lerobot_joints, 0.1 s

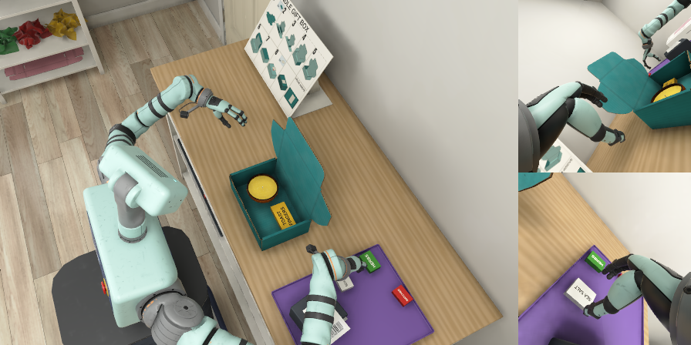R joints 66 68 -48 109 81 -90 83, 573 -241 926, -1 0 -100, 100 -1 -1, 63, tips 13 2 105, 18 77 106, 3 77 106. L joints 11 55 27 113 130 -73 -19, 466 328 1013, 41 -49 -77, -49 59 -64, 60, tips 12 -3 104, 18 -76 105, 3 -76 105. Torso joints 192. Base. Camera 142 -561 2202, 23 49 -84, 91 -41 1
{"right_j1.pos": 66.3, "right_j2.pos": 67.7, "right_j3.pos": -47.7, "right_j4.pos": 109.2, "right_j5.pos": 80.8, "right_j6.pos": -89.6, "right_j7.pos": 83.0, "right_grip.pos": 78, "right_thumb_x.pos": 12.6, "right_thumb_y.pos": 1.5, "right_thumb_z.pos": 104.6, "right_index_x.pos": 17.9, "right_index_y.pos": 77.1, "right_index_z.pos": 105.7, "right_middle_x.pos": 3.4, "right_middle_y.pos": 77.0, "right_middle_z.pos": 105.7, "left_j1.pos": 10.9, "left_j2.pos": 54.7, "left_j3.pos": 27.3, "left_j4.pos": 113.3, "left_j5.pos": 129.5, "left_j6.pos": -72.8, "left_j7.pos": -18.6, "left_grip.pos": 74, "left_thumb_x.pos": 12.4, "left_thumb_y.pos": -3.3, "left_thumb_z.pos": 104.4, "left_index_x.pos": 18.0, "left_index_y.pos": -75.6, "left_index_z.pos": 105.3, "left_middle_x.pos": 3.0, "left_middle_y.pos": -75.6, "left_middle_z.pos": 105.3, "t1.pos": 192.4, "forward.pos": 0.0, "left.pos": 0.0, "turn_left.pos": 0.0}

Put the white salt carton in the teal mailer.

{"right_j1.pos": 65.3, "right_j2.pos": 67.1, "right_j3.pos": -47.9, "right_j4.pos": 108.8, "right_j5.pos": 78.9, "right_j6.pos": -88.3, "right_j7.pos": 82.6, "right_grip.pos": 79, "right_thumb_x.pos": 12.7, "right_thumb_y.pos": 1.9, "right_thumb_z.pos": 104.5, "right_index_x.pos": 17.9, "right_index_y.pos": 77.3, "right_index_z.pos": 105.6, "right_middle_x.pos": 3.4, "right_middle_y.pos": 77.2, "right_middle_z.pos": 105.7, "left_j1.pos": 10.8, "left_j2.pos": 54.7, "left_j3.pos": 27.4, "left_j4.pos": 113.4, "left_j5.pos": 129.6, "left_j6.pos": -72.9, "left_j7.pos": -18.6, "left_grip.pos": 75, "left_thumb_x.pos": 12.5, "left_thumb_y.pos": -3.0, "left_thumb_z.pos": 104.4, "left_index_x.pos": 18.0, "left_index_y.pos": -75.8, "left_index_z.pos": 105.3, "left_middle_x.pos": 3.1, "left_middle_y.pos": -75.8, "left_middle_z.pos": 105.4, "t1.pos": 192.5, "forward.pos": 0.0, "left.pos": -0.1, "turn_left.pos": 0.0}
